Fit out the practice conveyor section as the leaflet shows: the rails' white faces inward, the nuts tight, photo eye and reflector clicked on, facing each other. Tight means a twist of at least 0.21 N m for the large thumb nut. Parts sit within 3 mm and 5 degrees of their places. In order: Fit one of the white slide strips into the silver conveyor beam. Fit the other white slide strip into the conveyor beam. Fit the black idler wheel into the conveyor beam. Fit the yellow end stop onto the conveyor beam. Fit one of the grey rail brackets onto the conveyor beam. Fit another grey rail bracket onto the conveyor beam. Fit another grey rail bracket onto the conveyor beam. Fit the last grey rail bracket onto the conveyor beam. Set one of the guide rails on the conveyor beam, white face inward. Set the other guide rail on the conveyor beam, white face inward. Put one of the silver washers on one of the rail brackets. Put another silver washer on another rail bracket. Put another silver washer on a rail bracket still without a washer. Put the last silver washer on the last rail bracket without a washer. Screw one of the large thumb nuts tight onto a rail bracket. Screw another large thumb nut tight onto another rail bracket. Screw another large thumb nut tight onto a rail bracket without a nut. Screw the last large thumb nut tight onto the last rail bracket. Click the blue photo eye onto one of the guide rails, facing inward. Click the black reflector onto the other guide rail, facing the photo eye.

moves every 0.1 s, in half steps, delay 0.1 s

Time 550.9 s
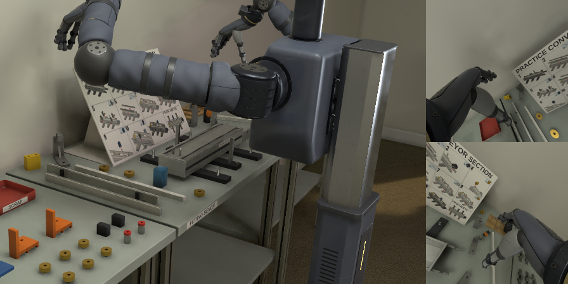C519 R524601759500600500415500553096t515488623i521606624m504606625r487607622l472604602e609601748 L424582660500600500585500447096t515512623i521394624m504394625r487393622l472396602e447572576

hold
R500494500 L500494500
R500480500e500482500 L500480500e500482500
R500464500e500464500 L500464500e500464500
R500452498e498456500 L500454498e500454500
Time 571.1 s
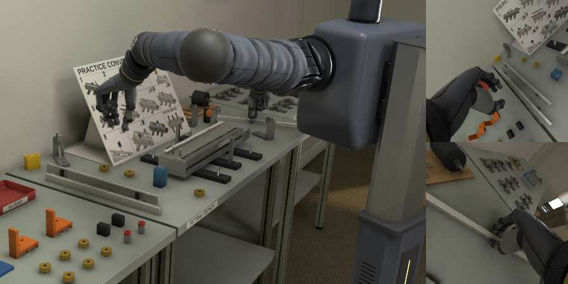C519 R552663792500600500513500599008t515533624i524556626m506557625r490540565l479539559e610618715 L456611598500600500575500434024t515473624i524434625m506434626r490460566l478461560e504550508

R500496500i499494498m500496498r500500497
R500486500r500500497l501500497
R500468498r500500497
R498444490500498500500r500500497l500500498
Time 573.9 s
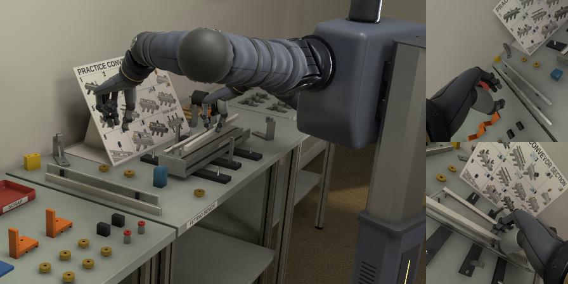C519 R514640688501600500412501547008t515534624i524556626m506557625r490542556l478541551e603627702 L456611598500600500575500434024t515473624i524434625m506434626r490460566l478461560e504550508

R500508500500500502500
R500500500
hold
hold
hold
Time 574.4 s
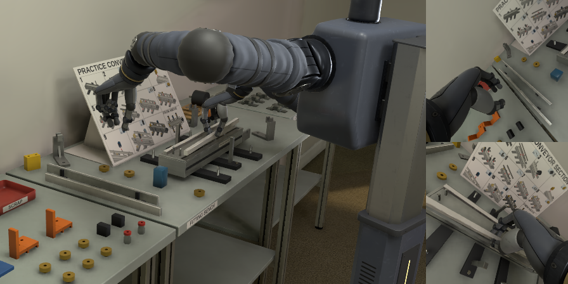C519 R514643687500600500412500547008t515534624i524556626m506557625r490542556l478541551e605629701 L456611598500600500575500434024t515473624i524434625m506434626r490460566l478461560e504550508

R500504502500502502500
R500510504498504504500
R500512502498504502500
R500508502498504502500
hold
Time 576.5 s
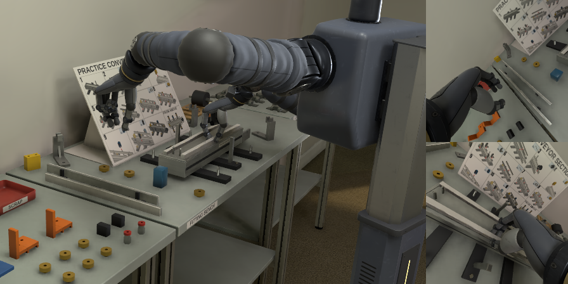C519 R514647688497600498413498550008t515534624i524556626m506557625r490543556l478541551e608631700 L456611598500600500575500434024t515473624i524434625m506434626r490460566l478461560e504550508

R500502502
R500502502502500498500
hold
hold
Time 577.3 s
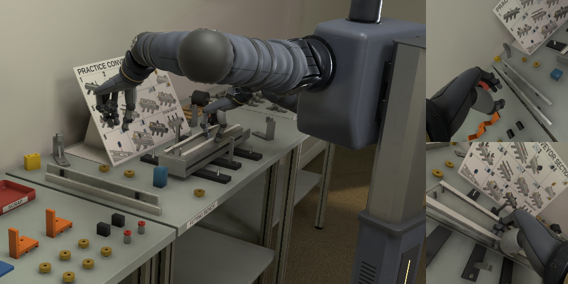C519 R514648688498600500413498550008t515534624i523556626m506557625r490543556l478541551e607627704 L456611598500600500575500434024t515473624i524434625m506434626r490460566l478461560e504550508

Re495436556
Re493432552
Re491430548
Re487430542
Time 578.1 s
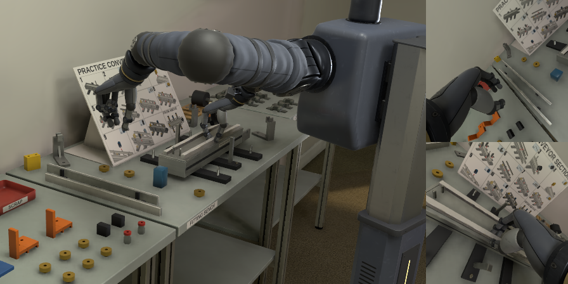C519 R514648688498600500413498550008t515534624i523556626m506557625r490543556l478541551e603600723 L456611598500600500575500434024t515473624i524434625m506434626r490460566l478461560e504550508

Rt500509498i499496499m500497499
Rt500503499i500498499m500499499
Rt500499500i500501500m500501500
Rt500498500i500502500m500502500
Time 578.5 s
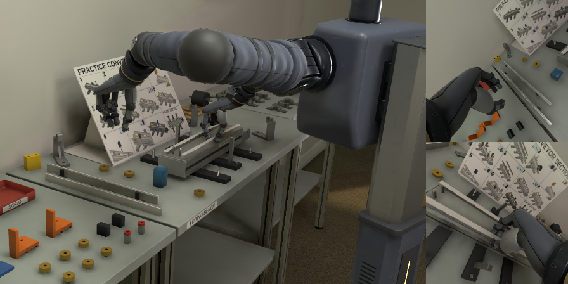C519 R514647688498600499413498550008t515533625i523556626m507557625r490543556l478541551e603599723 L456611598500600500575500434024t515473624i524434625m506434626r490460566l478461560e504550508

Rt500497500i500504500m500504500
Rt500497500i500505500m500505500
Rt500494500i500511500m500507500r500498504l501498502
Rt500497500i500511500r500499504l500498505
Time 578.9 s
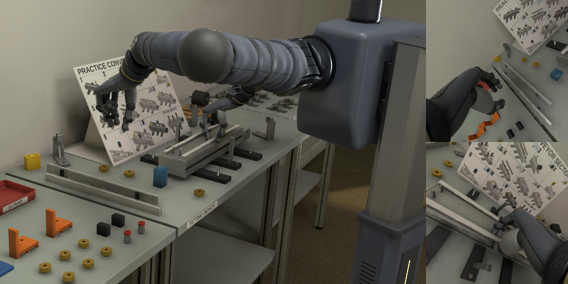C519 R514648689498600499414498550015t515530625i523558625m507561625r490543556l478541551e603599723 L456611598500600500575500434024t515473624i524434625m506434626r490460566l478461560e504550508

Rt500499500i500510500r500497504l500499504
Ri500506500r500499505l500501504
Rm500502501r500499505l501500504
Ri500501500l501499504
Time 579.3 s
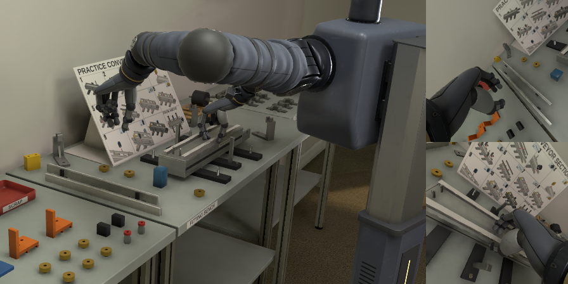C519 R514648688498600499413498550026t515527625i523569625m507565625r490540561l478540555e603599723 L456611598500600500575500434024t515473624i524434625m506434626r490460566l478461560e504550508

Ri500499500r500500502
Ri500496500r500500501
R500498500i500496500r500500501
R500482500i500497500m500502501
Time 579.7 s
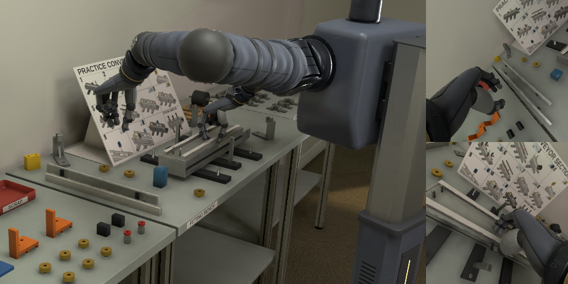C519 R514648688498600500413498550025t515527625i523569625m506566625r490540565l479539559e603599723 L456611598500600500575500434024t515473624i524434625m506434626r490460566l478461560e504550508

R500464500
R500444500m499500500
R500434500m500499500
R500442500e490468508
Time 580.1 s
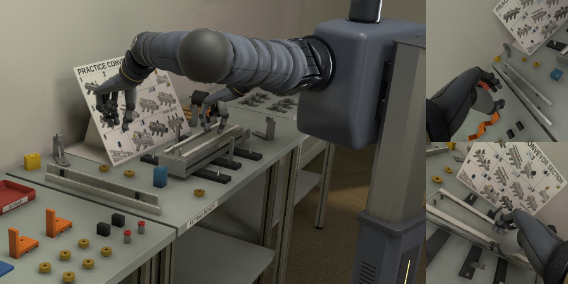C519 R514639688498600499413498550025t515527625i523567625m506567626r490540566l479539559e602597724 L456611598500600500575500434024t515473624i524434625m506434626r490460566l478461560e504550508

R500460500e492474506
R500478500
hold
hold
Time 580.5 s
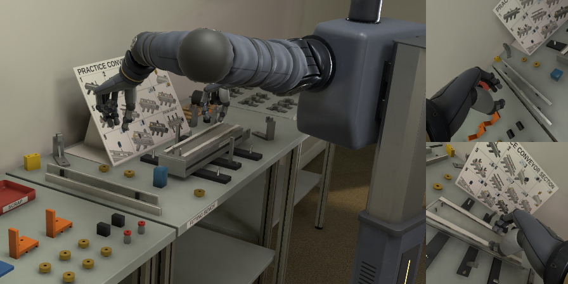C519 R514631688498600499413498550024t515527625i523567625m506566626r490540566l479539559e601592726 L456611598500600500575500434024t515473624i524434625m506434626r490460566l478461560e504550508

hold
B503500498
B513500493
B528500486
B543499479
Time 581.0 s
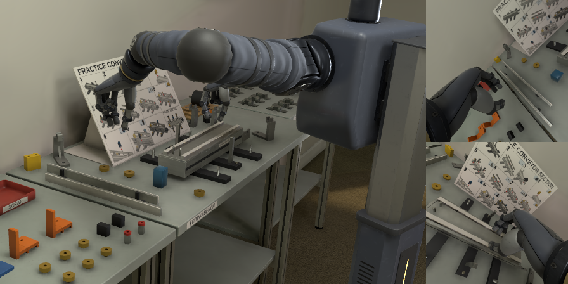C519 R514631690498600500414498551024t515527625i523567625m506566626r490540566l479539559e600591727 L455611600500600500575500434024t515473624i524434625m506434626r490460566l478461560e502550511

L492504514 B552499473
B556499472
R502500502 B555499472
B549499475
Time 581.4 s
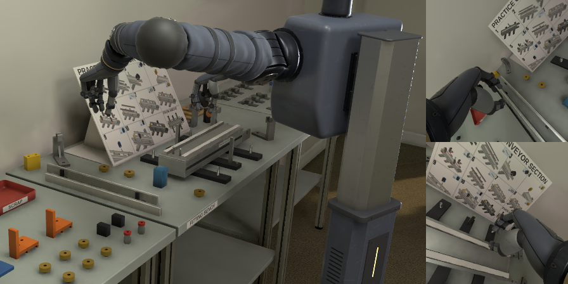C519 R507631709498600500417499556024t515527625i523567625m506566626r490540566l479539559e596592743 L443612624500600500571500429024t515473624i524434625m506434626r490460566l478461560e481550534

B538499480
L504498494 B524500488
B509500498
B501500509
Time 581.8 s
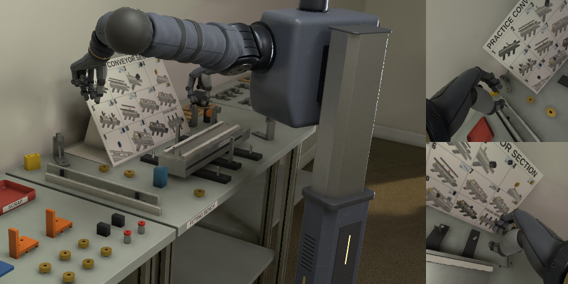C519 R501632732498600499421499562024t515527625i523567625m506566626r490540566l479539559e593591755 L431612651500600499565499424024t515473624i524434625m506434626r490460566l478461560e466550554

R504494490 B499500522
L500498494 B500500536
R494502502 B500500548
L496502502 B500500557
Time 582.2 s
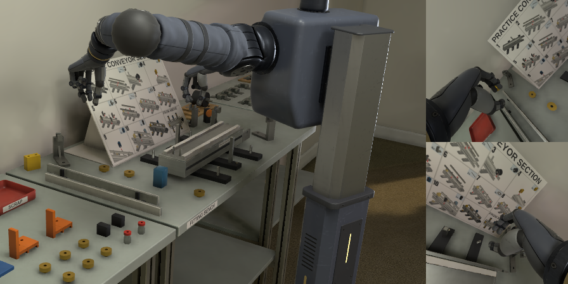C519 R497631726498600500418498557024t515527625i523567625m506566626r490540566l479539559e586591756 L431611641500600500570500428024t515473624i524434625m506434626r490460566l478461560e471550548

R498500498 B500500565
L504498494 B500500571
R502498496 B500500575
B500500575
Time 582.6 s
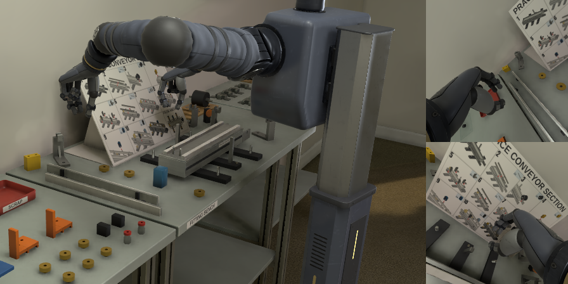C519 R479631709498600499409498540024t515527625i523567625m506566626r490540566l479539559e562592756 L432611614500600500582500443024t515473624i524434625m506434626r490460566l478461560e489550529

B500500574
B500500570
B499500564
B499500554
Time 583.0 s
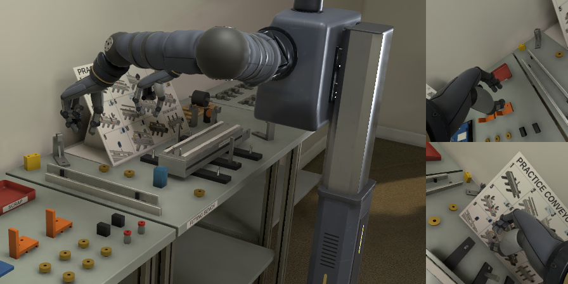C519 R464631686498600499402499519024t515527625i523567625m506566626r490540566l479539559e534592749 L440611582500600500593500462024t515473624i524434625m506434626r490460566l478461560e514549512

B500500544
B500500532
L498500504 B500500519
R500500504 L498500504 B500500507
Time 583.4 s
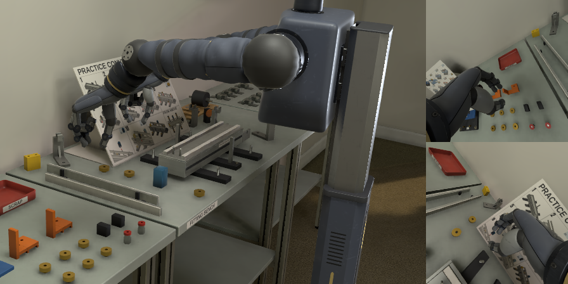C519 R459631669498600499400498505024t515527625i523567625m506566626r490540566l479539559e519592742 L448611563500600500597500476024t515473624i524434625m506434626r490460566l478461560e532549505

R502500504 L498500504
hold
hold
hold
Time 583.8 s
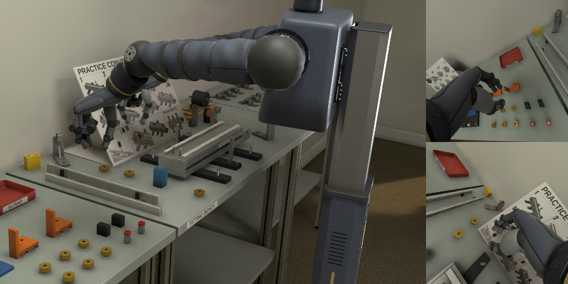C519 R458631669498600499400498504024t515527625i523567625m506566626r490540566l479539559e518592742 L449611562500600500597500477024t515473624i524434625m506434626r490460566l478461560e533550504

R504478506t500494500i500505501m500506500
R512458518t500486500i500514501m500514500
R527454547500502500500t500480500i500520500m500520500
R542462577500504500500
